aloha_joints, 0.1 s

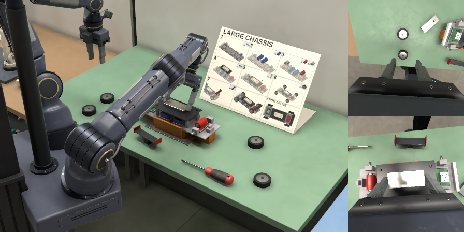R joints -23 78 23 35 -30 110 -160, 497 55 103, -47 -19 -86, -37 93 0, 91. L joints 1 -8 -9 115 -22 71 19, 310 330 217, 0 0 -100, 37 -93 0, 48. Torso joints 530. Base. Camera -327 -1349 1101, 42 73 -54, 86 -51 -1
[0.016, -0.136, -0.157, 2.009, -0.387, 1.231, 0.327, 0.44, -0.397, 1.361, 0.402, 0.619, -0.531, 1.927, -2.792, 0.83, 0.530, 0.000, 0.000, 0.000]

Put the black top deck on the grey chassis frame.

[0.016, -0.135, -0.157, 2.009, -0.387, 1.231, 0.327, 0.44, -0.393, 1.364, 0.401, 0.619, -0.533, 1.924, -2.795, 0.74, 0.530, 0.000, 0.000, 0.000]
